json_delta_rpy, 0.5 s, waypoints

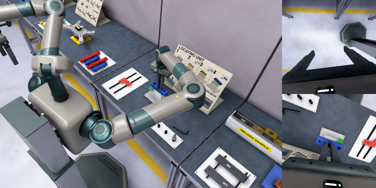R 606 -169 131, 0 0 -100, -3 100 0, 12. L 78 572 315, 0 0 -100, 0 -100 0, 128. Base. Camera -199 -664 1069, 53 43 -73, 63 -78 0

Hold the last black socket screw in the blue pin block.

{"right": {"position": {"x": 0.9, "y": -1.1, "z": -1.9}, "rotation": {"roll": -0.1, "pitch": 0.0, "yaw": -73.0}, "grip": 0.00}, "left": {"position": {"x": 0.1, "y": -0.1, "z": 0.3}}}
